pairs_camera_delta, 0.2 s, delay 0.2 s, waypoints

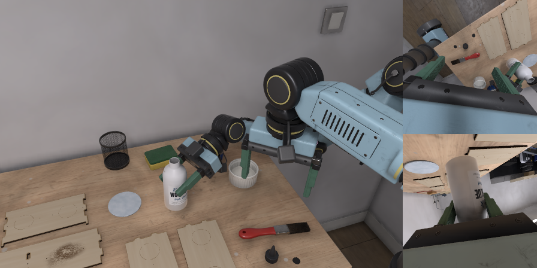R -73 125 837, -69 67 -26, 66 44 -61, 58. L 143 89 645, 0 81 59, -91 -24 33, 110. Camera 727, 0 -81 -59

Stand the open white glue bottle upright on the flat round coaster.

R: position x=-90 y=-9 z=+30 rotation rx=+0.5 ry=+10.2 rz=+6.8 grip=-6 | L: position x=-1 y=+1 z=+0 rotation rx=+0.2 ry=-0.1 rz=-0.6
